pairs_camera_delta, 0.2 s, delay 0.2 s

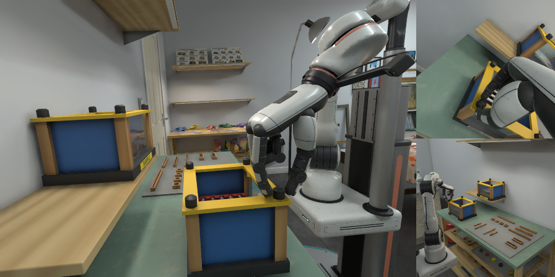R 132 90 390, 3 98 18, -100 4 -6, 11, tips 21 43 177, 22 86 179, 10 64 89, -14 61 79, -31 59 72. Base. Camera 342, -5 -98 -18

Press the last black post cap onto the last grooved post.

position x=+0 y=+0 z=+0 grip=+13 thumb thumb_x=+0 thumb_y=-8 thumb_z=+0 index index_x=-1 index_y=+11 index_z=+0 middle middle_x=-1 middle_y=-2 middle_z=+10 ring ring_x=+0 ring_y=-3 ring_z=+8 little little_x=+1 little_y=-3 little_z=+7 | base forward=+0 left=+0 turn_left=+0.0
